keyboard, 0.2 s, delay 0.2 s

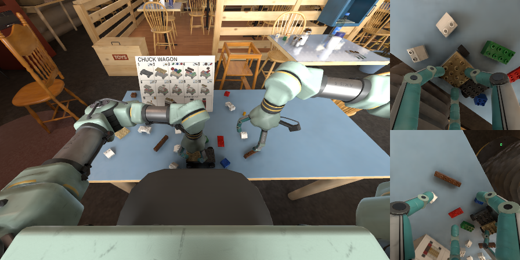R 229 420 300, 0 100 0, -91 0 -41, 93, tips 0 -54 146, 47 27 146, -48 27 147. L -5 502 263, 0 100 0, 24 0 97, 46, tips 0 30 145, 28 -15 146, -28 -16 146. Base. Head 0 52. Camera 1281, 0 79 62, 100 0 0

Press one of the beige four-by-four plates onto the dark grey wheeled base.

L> r1 s2 x15
